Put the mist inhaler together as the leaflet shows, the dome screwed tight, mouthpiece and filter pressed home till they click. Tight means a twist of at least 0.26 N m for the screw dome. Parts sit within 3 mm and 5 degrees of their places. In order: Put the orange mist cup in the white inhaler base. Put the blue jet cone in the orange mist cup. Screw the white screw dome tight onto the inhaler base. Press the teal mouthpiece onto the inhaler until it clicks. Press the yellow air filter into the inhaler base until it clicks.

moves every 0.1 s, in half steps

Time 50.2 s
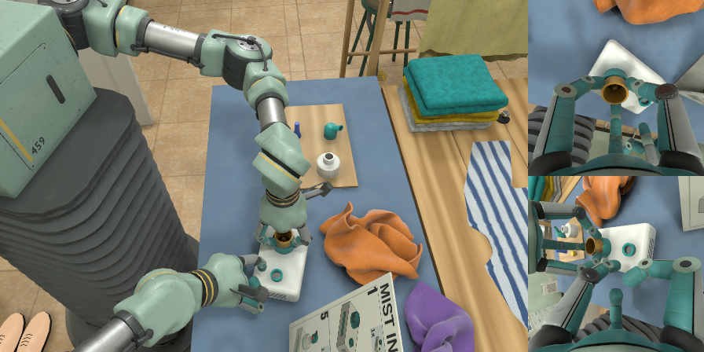C553 R491681332555567551451575455009t500500647i516509608m484509608e416611255 L504685351500600500580500440035t500524647i523486647m477487646e486626420

Lt500503500i502499500m498499500
Lt500503500i503498500m497498500
Lt500508500i506497500m494497500
Lt500508500
L499496503
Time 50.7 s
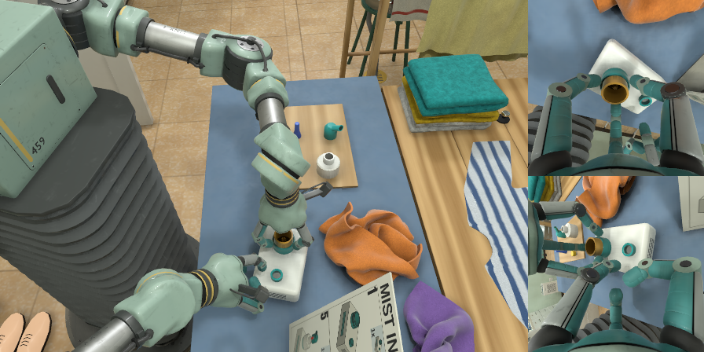C553 R491681332555567551451575455009t500500647i516509608m484509608e416611255 L503685351500600500580500440050t500532647i529483647m472483646e486626420

hold
hold
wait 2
L499484503500492500500
L497468504500482500500
L498448508500472500500
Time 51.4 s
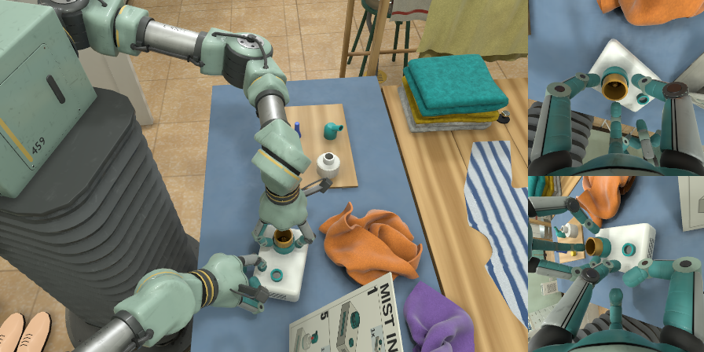C553 R491681332555567551451575455009t500500647i516509608m484509608e416611255 L503682351500600500584500445052t500534647i530483647m471483646e486625420

L500440516500464500500
L503444535500458500500
L506456553498456501500t500495500i496502500m503502500
L507470567499456503500i496503500m504502500
L507478571501458502500t500495500i496503500m504502500
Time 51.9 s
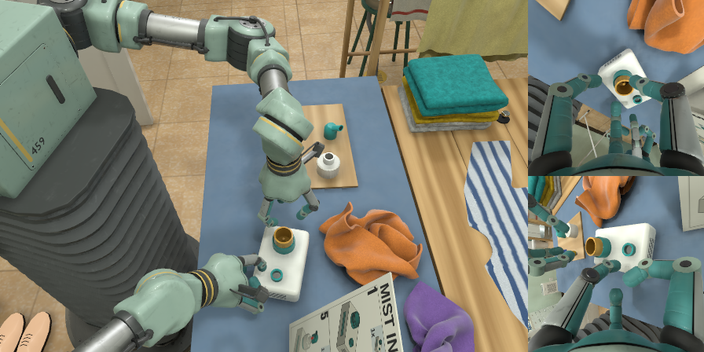C553 R491681331555567551451575455009t500500647i516509608m484509608e416611255 L505672359500600499596500471046t500530647i527484647m473484646e488621427

L505486572501458502500t500495500i496503500m504502500
L506490574500458500500i496502500m504502500
L504494575500456500500t500499500i499500500m501500500
L506494574500456500500t500495498i494503498m506503498
L506494574501456502500t500499500i498501500m502501500
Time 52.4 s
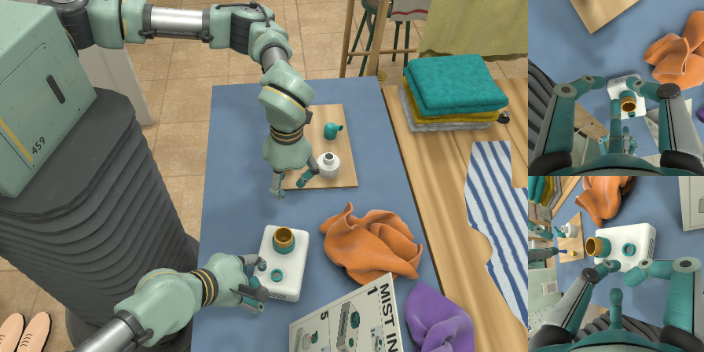C553 R491681332555567551451575455009t500500647i516509608m484509608e416611255 L506670376500600499600500507033t500524646i522488646m478487646e488622442

L506494574501458502500t500496499i495503499m504503499
L506496574500458500500t500494498i492504497m507505497
L506498574500458500500t500501501i501499501m499500501
L506498574500456500500
L506500574501456502500
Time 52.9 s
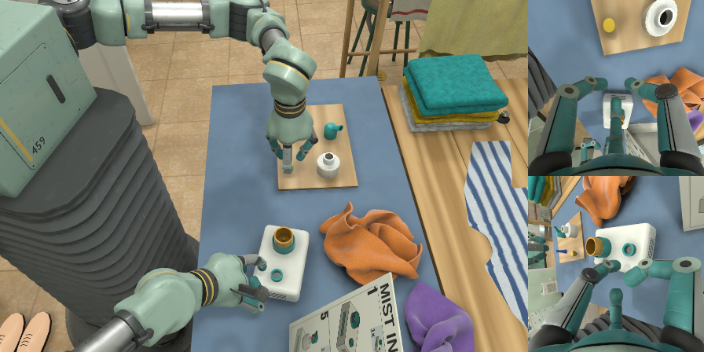C553 R491681332555567551451575455009t500500647i516509608m484509608e416611255 L508670391500600499593501536029t500523646i519489646m480489646e485623457

L506500574503456501500
L507500571502458499500t500501500
L507500571500458500500
L508502573500458500500
L507504576500458500500e477502554
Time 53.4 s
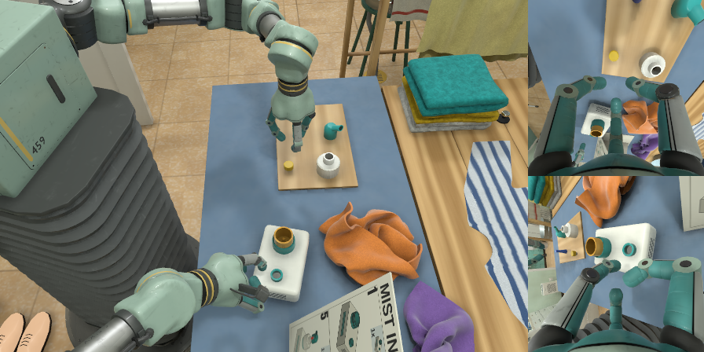C553 R491681332555567551451575455009t500500647i516509608m484509608e416611255 L510671408500600500574501567033t500525647i521487647m479488647e481625470

L506506574500456500500e477492554
L506506574500456500500
L505506572500456500500
L507508571500458500500
L507512571500458500500
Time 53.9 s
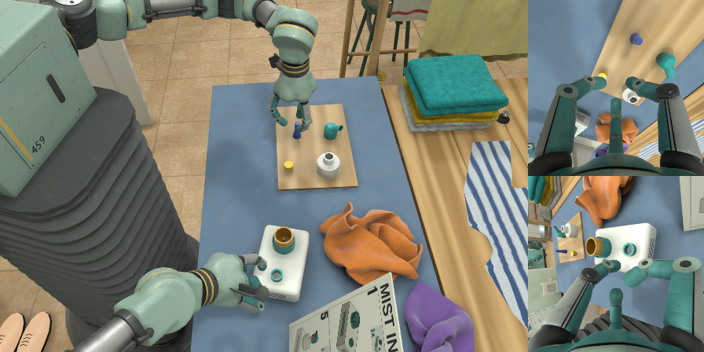C553 R491681332555567551451575455009t500500647i516509608m484509608e416611255 L512673424500600499548501588033t500525647i521487647m479488647e474625482

L506516570501458502500
L505520568501456502500
L505526563502456499500
L504536557502456499500
L502550542502458499500
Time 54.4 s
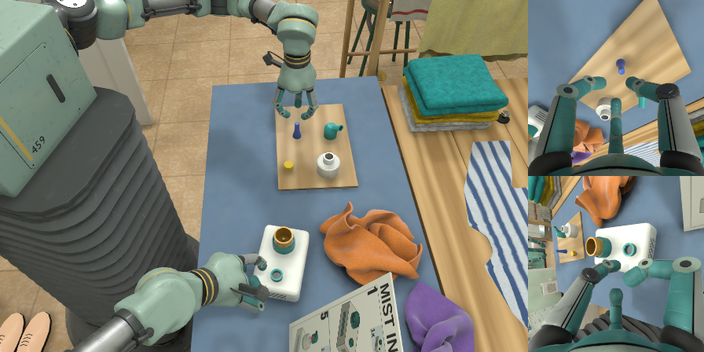C553 R491681332555567551451575455009t500500647i516509608m484509608e416611255 L514679439499600500517500599033t500525647i521487647m479488647e468628491

L501560527500458500500
L498562513500462500500
L497556504500466500500
L496544500500472500500
L497532499502478499500
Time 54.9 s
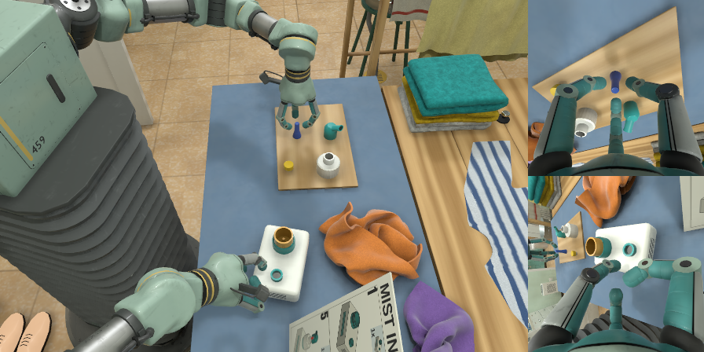C553 R491681332555567551451574455009t500500647i516509608m484509608e416611255 L514691441499600500492500600033t500525647i521487647m479488647e464635491

L497518499
L497506499500494500500
hold
hold
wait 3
L498496496
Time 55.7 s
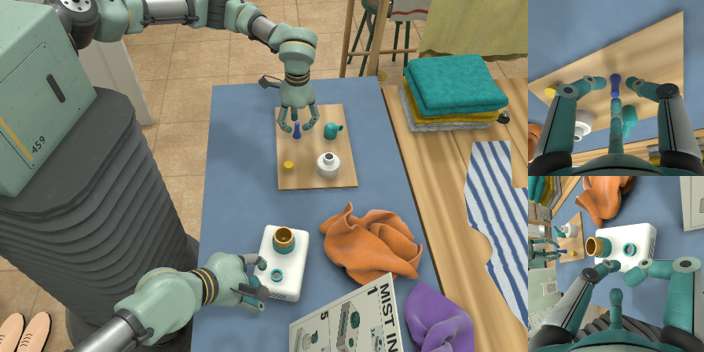C553 R491681332555567551451575455009t500500647i516509608m484509608e416611255 L514694441499600500486500599033t500525647i521487647m479488647e464637491

hold
hold
L499498498
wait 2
L500496500t500495500i496503500m504502500
Lt500496499i496503499m504502499
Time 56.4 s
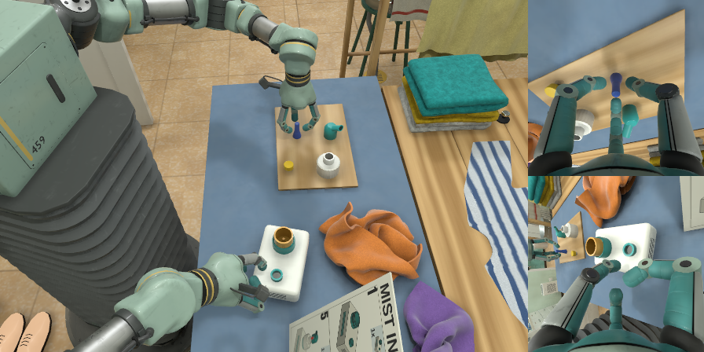C553 R491681332555567551451575455009t500500647i516509608m484509608e416611255 L514694441499600500486500599032t500524647i521488647m479488647e464637491

Lt500493498i492505497m508505497
Lt500495500i495503500m504503500
hold
Lt500497501i498501501m502501501
Lt500495500i496502500m504502500
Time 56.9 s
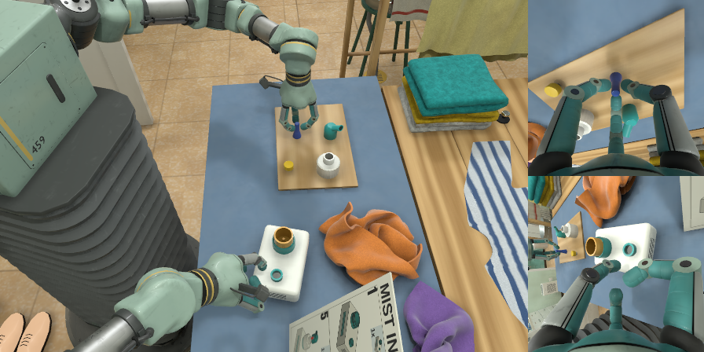C553 R491681332555567551451575455009t500500647i516509608m484509608e416611255 L514694441499600500486500599017t500517647i514492647m485492646e464637490

Lt500495500i495502500m504502500
Lt500495500i496502500m504502500
Lt500499500i499500500m501500500
Lt500497498i496503497m504502497
Lt500494496i491505494m508505495
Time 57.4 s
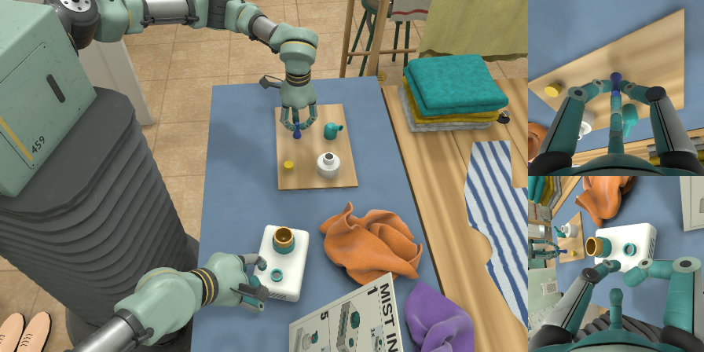C553 R491681332555567551451575455009t500500647i516509608m484509608e416611255 L514694441499600500486500599011t500513647i511493647m488493647e464637490

Lt500492496i489506494m510506494
Li490506495
hold
hold
L497478499
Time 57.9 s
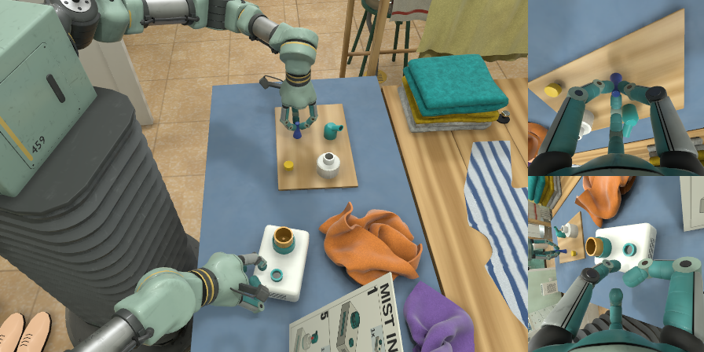C553 R491681332555567551451575455009t500500647i516509608m484509608e416611255 L514694441499600500486500599008t500512646i510494646m488494646e464637490

L497456499
L497430499
L496414493
L494408481
L493410463
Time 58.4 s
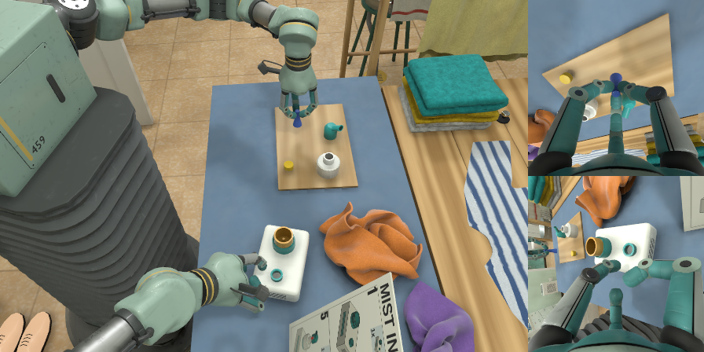C553 R491681332555567551451575455009t500500647i516509608m484509608e416611255 L514680440499600500486500599008t500512646i510494646m488494646e467630491

L491426441e538458466
L488442424e541468455
L486458412e545472444
L485470406e543480438
L485476401e545482428
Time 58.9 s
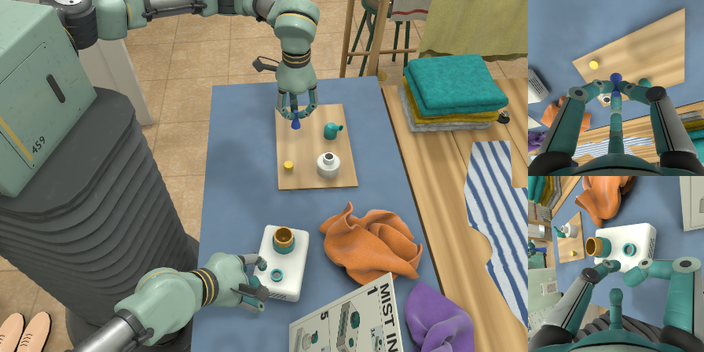C553 R491681332555567551451575455009t500500647i516509608m484509608e416611255 L512669426499600500486500599008t500512646i510494646m488494646e475623482

L484482399499500498500e543482424
L482484400
L483488402
L483490402
L485492401e530490413
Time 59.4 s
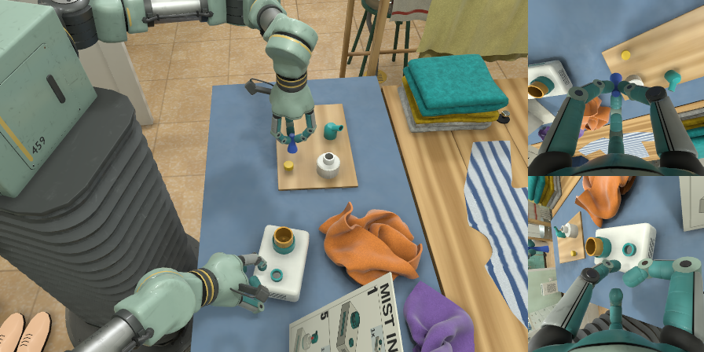C553 R491681332555567551451575455009t500500647i516509608m484509608e416611255 L509665401500600500486500599008t500512646i510494646m488494646e483620466

L485494401e527484412
L485496401e523490408
L485496401
L486496403
L486496403
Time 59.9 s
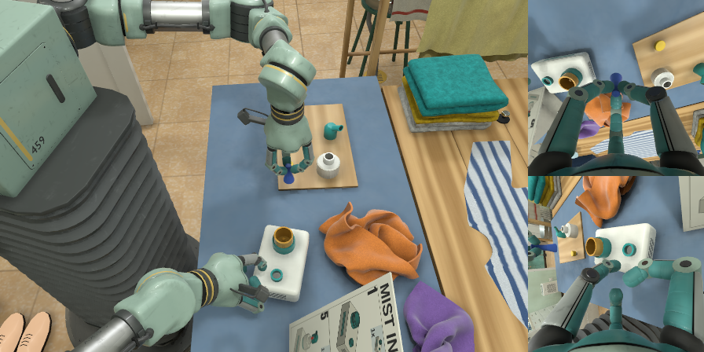C553 R491681332555567551451575455009t500500647i516509608m484509608e416611255 L506665379500600500486500599008t500512646i510494646m488494646e488618446

L484498404
L484500404
L487502405
L489506413499500498500
L489514426e493496420
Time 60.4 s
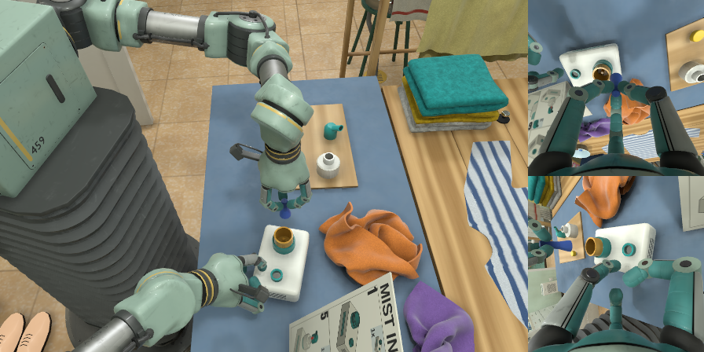C553 R491681332555567551451575455009t500500647i516509608m484509608e416611255 L504665360499600500486500599008t500512646i510494646m488494646e488618426

L492522452
L494528476
L497520495
hold
hold
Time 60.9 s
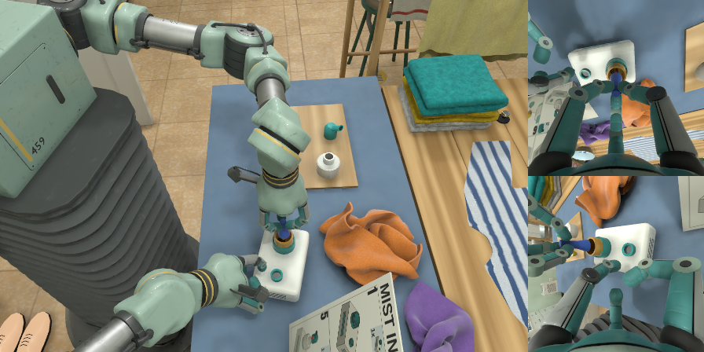C553 R491681332555567551451575455009t500500647i516509608m484509608e416611255 L503670351500600500486500599008t500512646i510494646m488494646e487620420

hold
hold
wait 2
L498498505
hold
hold
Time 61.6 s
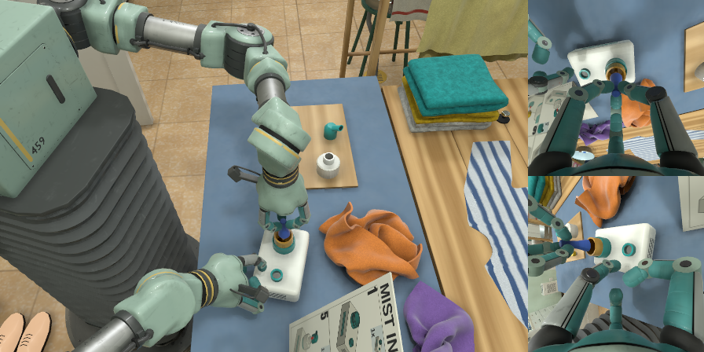C553 R491681332555567551451575455009t500500647i516509608m484509608e416611255 L503670351500600500486500599008t500512646i510494646m488494646e487620420

hold
L497498504
L497502504501500502500
L499508503503500505500
L499512503
L499512503
L497510504
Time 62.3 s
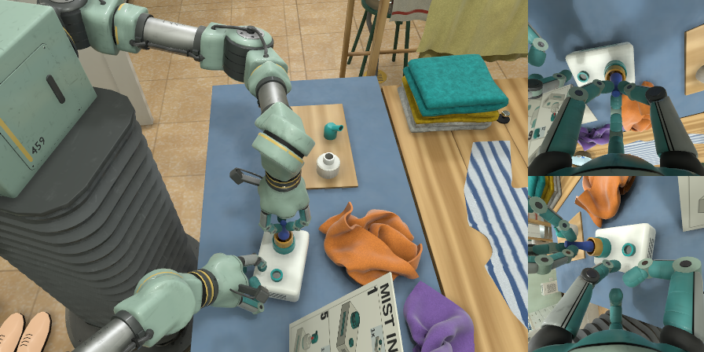C553 R491681331555567551451575455009t500500647i516509608m484509608e416611255 L503672351498600501486499599008t500512646i510494646m488494646e487621419

L497508504
L497508504
L499506503
L499506503
L499504503
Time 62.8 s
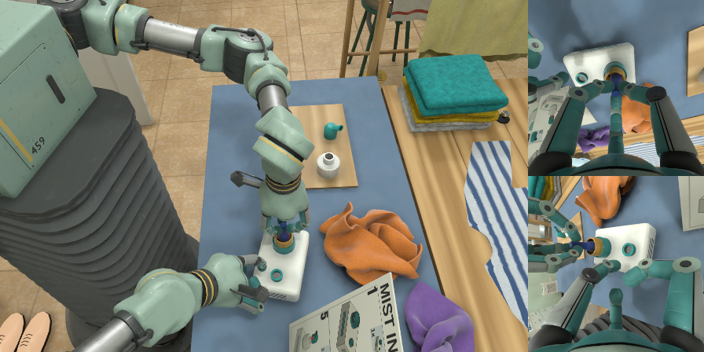C553 R491681332555567551451575455009t500500647i516509608m484509608e416611255 L503675352498600501486499599008t500512646i510494646m488494646e487622419

L497504504i490505494m508505496
L497502504
L499504503
L499504503
L499506503
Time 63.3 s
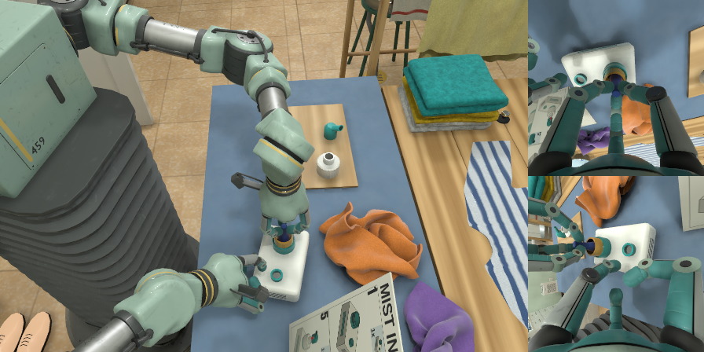C553 R491681332555567551451575455009t500500647i516509608m484509608e416611255 L503676352498600501486499599008t500512646i510494646m488494646e487623419

L496506502
L496508502
L496508502
L499508503
L499508503
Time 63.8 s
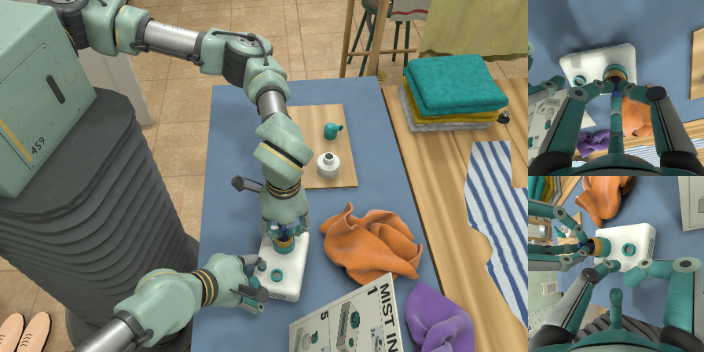C553 R491681332555567551451575455009t500500647i516509608m484509608e416611255 L503678352498600501486499599008t500512646i510494646m488494646e486624419

hold
L497504504
hold
L497502504
hold
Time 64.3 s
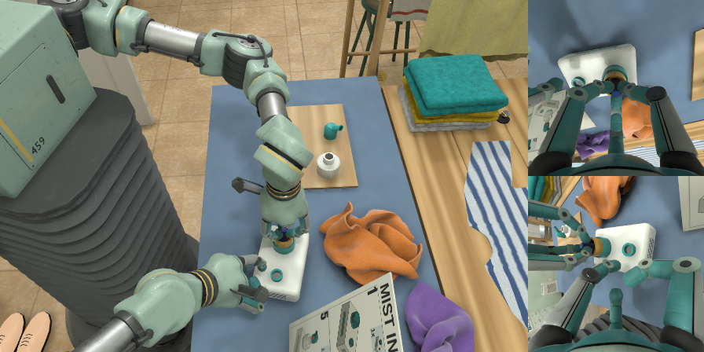C553 R491681332555567551451575455009t500500647i516509608m484509608e416611255 L503680352498600501486499599008t500512646i510494646m488494646e486625419

L499500503
L499500503t499493496i492505495m509505495
hold
L499500503
L499500503
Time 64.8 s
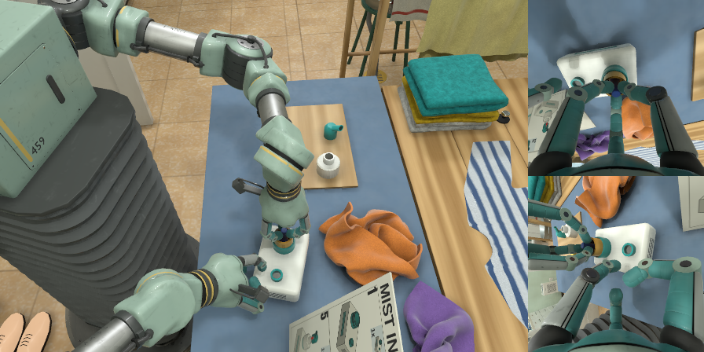C553 R491681332555567551451575455009t500500647i516509608m484509608e416611255 L503680352498600501486499599008t500512646i510494646m488494646e486626419

L496502502
L496502502
hold
L499500503
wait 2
Lt500496499i495503498m505502498
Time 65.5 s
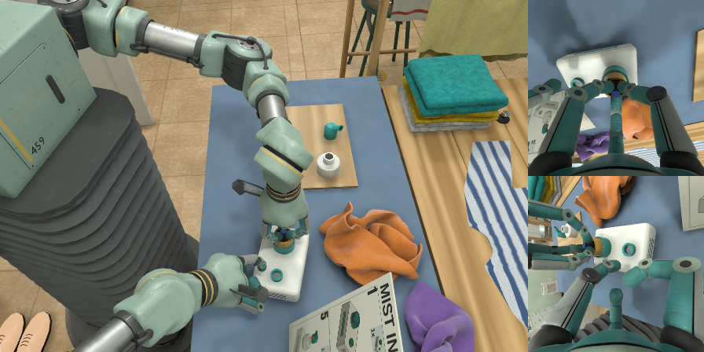C553 R491681332555567551451575455009t500500647i516509608m484509608e416611255 L503681352498600501486499599008t500512646i510494646m488494646e486626419

L499496503t500501500i499500500m500500501
Lt500502500i501499500m499499500
Lt500503500i502499500m497499500
Lt500504500i503498500m496498500
L497498504t500509500i507496499m492496500
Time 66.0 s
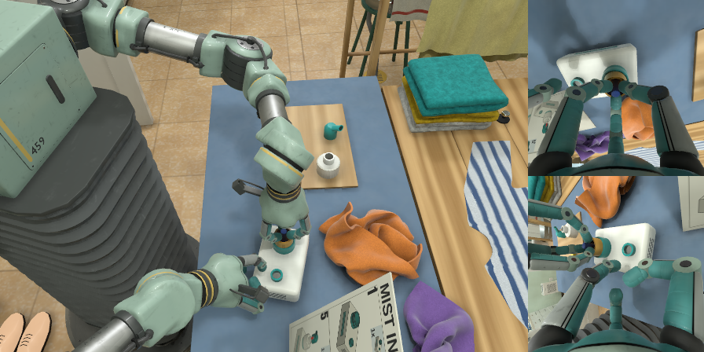C553 R491681331555567551451575455009t500500647i516509608m484509608e416611255 L503681351498600501486499599012t500513646i512493646m487493646e486626419

Lt500511501i509495500m491495501
Lt500512501i509495500m490494501
L499498503t500507501i507496501m491495501
L499484503498498501500t500501501i505497502m491495502
R499502503 L499466503t500505501i507497501m487492502
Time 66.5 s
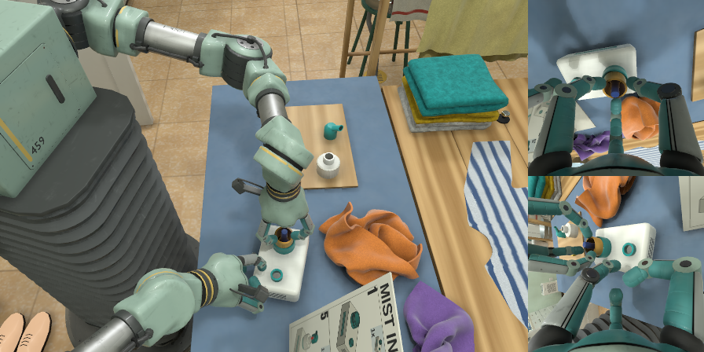C553 R491681332555567551451575455009t500500647i516509608m484509608e416611255 L503681352498600501486499599034t500526646i522487646m479488645e486626419

R499504503 L500440509499494498500t500513500i512494500m485491500
R497504504 L506428519499492498500t500521500i517490500m484490500
R497504504 L516434541500490500500t500519500i516491500m488493500
R497506504 L528450560500492500500
R497506504 L535470572500492500500i505497500
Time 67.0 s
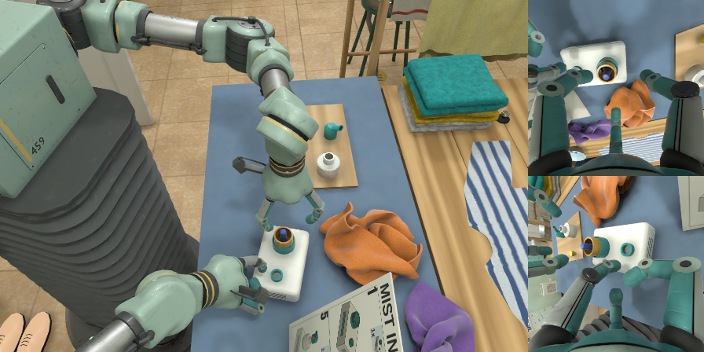C553 R491682331555567551451575455009t500500647i516509608m484509608e416612255 L505669356498600500481499598077t500547647i539478647m459476647e488618425

R497506504 L538484577500492500500
R497506504 L538494582500490500500
R497506504 L538498582500490500500
R497506504 L538502582500492500500
R499506503 L537502580499492498500
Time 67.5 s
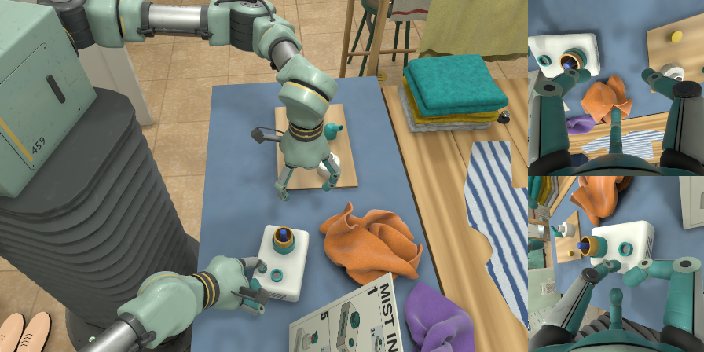C553 R491684332555567551451575455009t500500647i516509608m484509608e416614255 L515667374498600500473500596082t500549647i542476647m458475647e489616439

R499506503 L537504580499492498500
R499506503 L537506580502490499500
R496506502 L537510580502490499500
R496506502 L537512580500490500500
R496506502 L536516578500492500500
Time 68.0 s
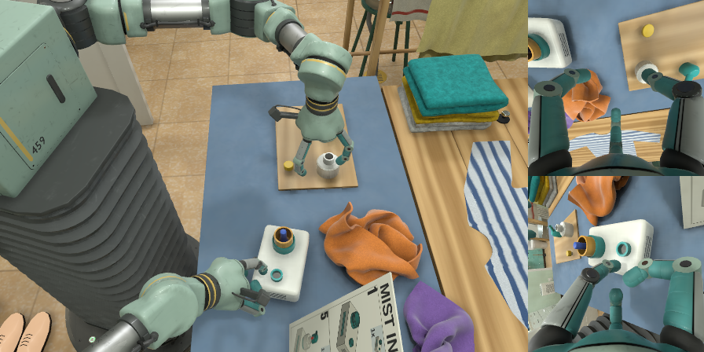C553 R491686332555567551451575455009t500500647i516509608m484509608e416616255 L523669392499600500467500594082t500549647i542476647m458475647e487617452

R496506502 L535522577500492500500
R497506504 L532532571501492497500
R498506501 L529544566501490497500
R498506501 L524556553499490498500
R498506501 L518568541500490500500
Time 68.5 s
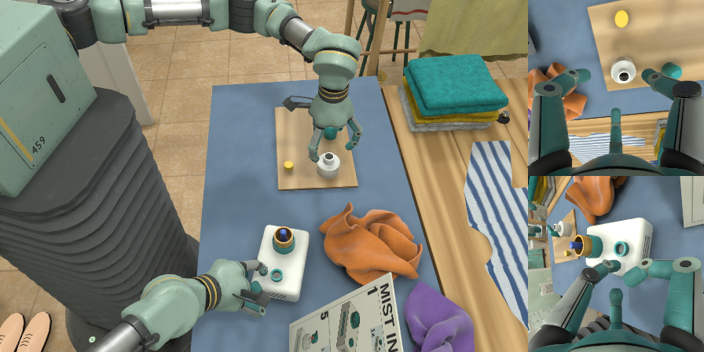C553 R492688332555567551451575455009t500500647i516509608m484509608e416617256 L530676406499600500461500592082t500549647i542476647m458475647e485621461

R496506502 L512578526500492500500
R496506502 L505582513501492497500
R496506502 L502578504499492498500
R498504501 L498568501499492498500
R498502501 L498554501
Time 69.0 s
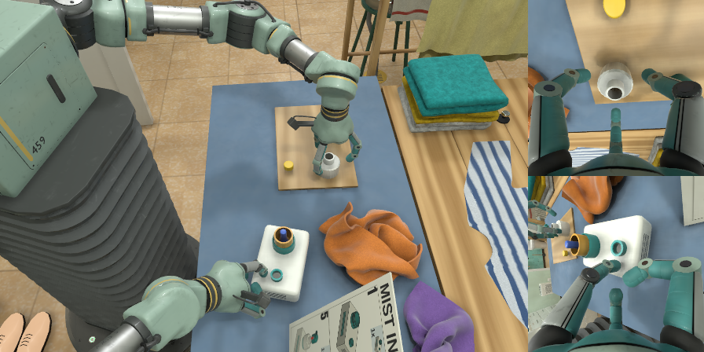C553 R491690332555567551451575455009t500500647i516509608m484509608e416619256 L533693410499600499455500589082t500549647i542476647m458475647e482631460

R498502501 L498540501500496500500
L497522499
L497508499
hold
hold
hold
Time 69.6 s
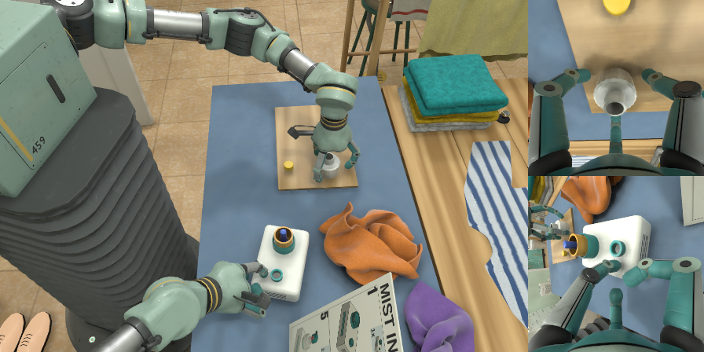C553 R492690332555567551451575455009t500500647i516509608m484509608e416619256 L533700410499600499453500588082t500549647i542476647m458475647e482634459

hold
hold
R497496504 L497496499
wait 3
Lt500496500i496502500m504502500
Lt500495500m504503500
Lt500495500i496502500m504503500
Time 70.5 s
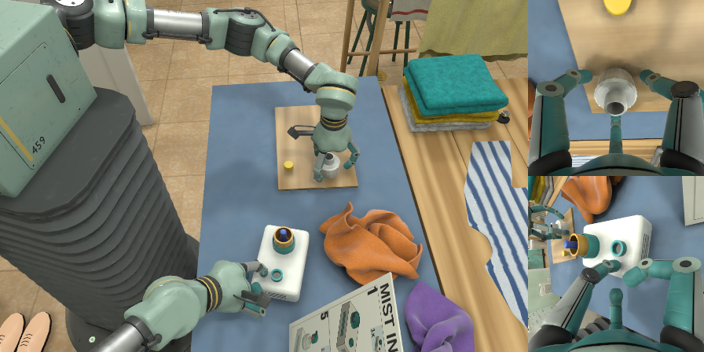C553 R492690333555567551451575455009t500500647i516509608m484509608e416620256 L533700410499600499453500588075t500545647i539477647m461477647e482634459

Lt500495500i496503500m504503500
Lt500495500i496503500m504502500
Lt500495500i495503500m505502500
Lt500494500i495502500m505502500
Lt500494500i495502500m504503500
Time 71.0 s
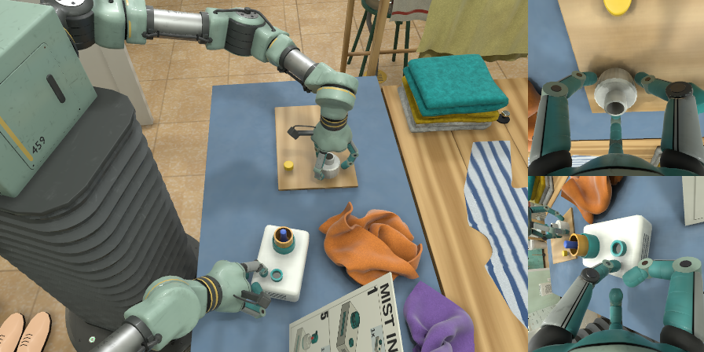C553 R492690333555567551451575455009t500500647i516509608m484509608e416620256 L533700410499600499453500588062t500539647i534481647m466480647e482634459

Lt500494500i495503500m504503500
Lt500494500i495503500m504503500
Lt500497500i498501500m505502500
Lt500495498i494504498m506503498
Lt500487495i484509494m515509494
Lt500480492i475515489m524514489
Lt500479492i474515488m525515489
Li475515489
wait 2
R496502500
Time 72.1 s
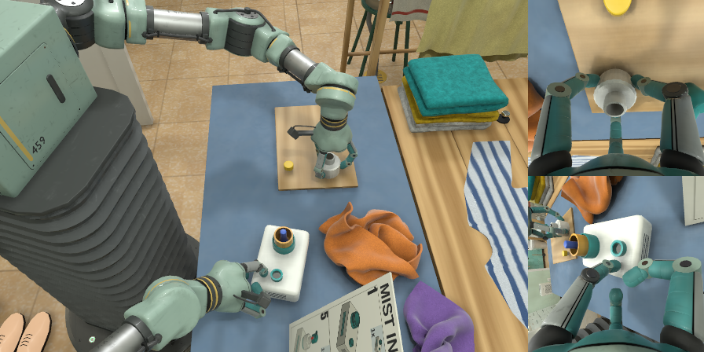C553 R492690333555567551451575455009t500500647i516509608m484509608e416620256 L533700410499600499453500588051t500532646i529483646m470482646e482634459

R497506499
R498510501
R498510501
R496512502
R496514502
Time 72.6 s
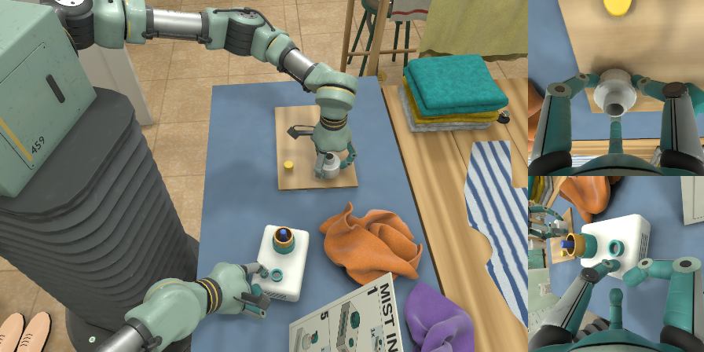C553 R492691332555566551452575455010t500499647i516509608m484509608e416621256 L532700410499600499453500588051t500532646i529483646m470482646e482634459

hold
R497510504t500502499
Rt500503499
hold
Rt500503499
Rt500503499
Rt500504499
hold
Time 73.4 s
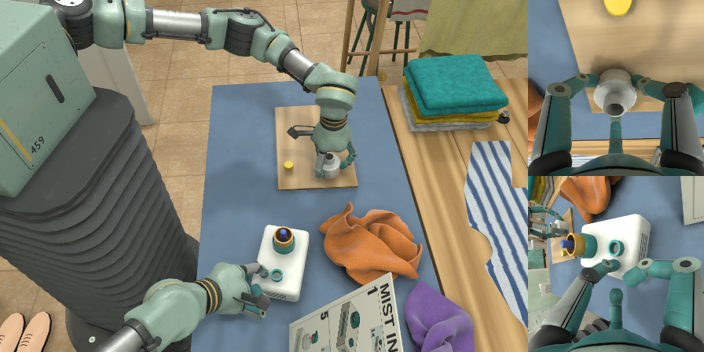C553 R492691332555566551452575455010t500499647i516509608m484509608e416621256 L532700410499600499453500588051t500532646i529483646m470482646e482634459

hold
L498478501
L498454501
Rt500504498 L499424503
R496510502 L496406502i475514489m524516489
L495396496
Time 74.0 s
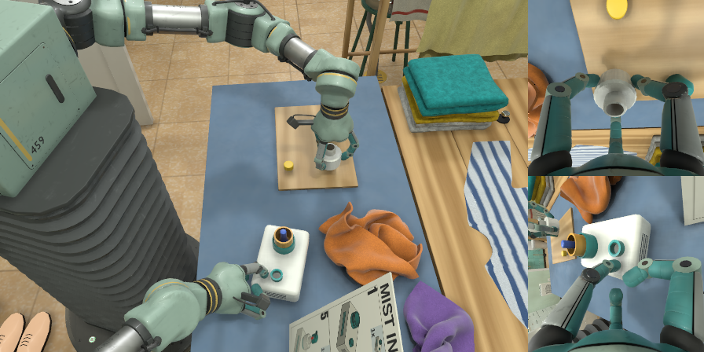C553 R492691332555566551452575455010t500500647i516509608m484509608e416621256 L532691410500600499453501588051t500532646i529483646m470482646e483628461

L491394487
L484400470502500499500
R496510502 L475410454
Rt500504498 L465428435
Rt500504497 L458444423
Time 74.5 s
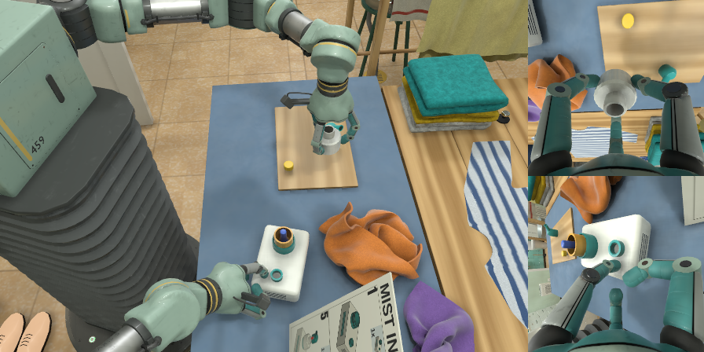C553 R492691332555566551452575455009t500500647i516509608m484509608e416621256 L530670405501600500453500588051t500532646i529482646m470483646e486617459

L452460412
L450472409
L449480407
L449488407
L451492406e506510424
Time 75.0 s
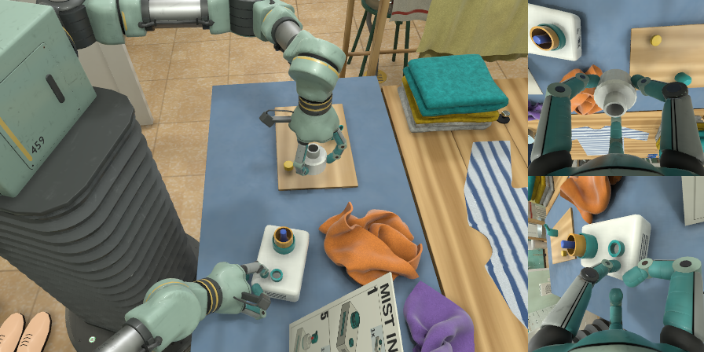C553 R492691332555566551452575455010t500499646i516509608m484509608e416621256 L518663383500600500453500588051t500532646i529482646m470483646e489614446

R496510502 L452496408e503516418
L451500406i476515489m524515489e501512418
Rt500505498 L451504406e497512415
L452512408
L455520413
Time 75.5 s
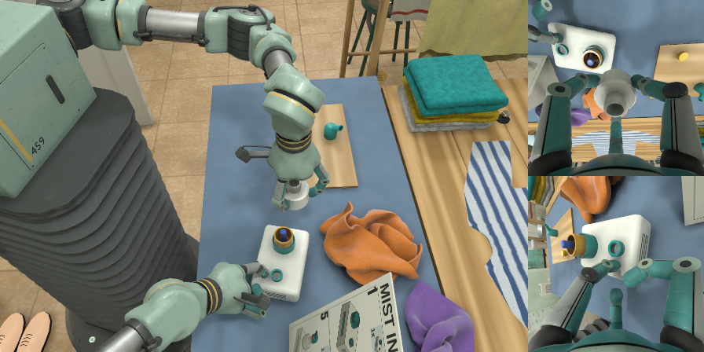C553 R492691332555566551452575455010t500499647i516509608m484509608e416621256 L508664362500600500453500588051t500532646i529483646m470483646e489617428

L464538433
L476552456
Rt500506498 L487556480
L494548494
Rt500506497 L498536501
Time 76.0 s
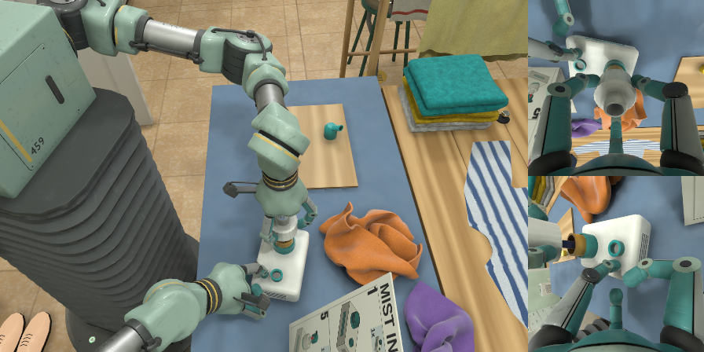C553 R492691332555566551452575455009t500500647i516509608m484509608e416621256 L503674352500600500453500588051t500532646i529483646m470483646e486624419

R496512502 L499526503
L499518503
R496510502 L499516503
R496510502497500504500 L499514503
L499514503
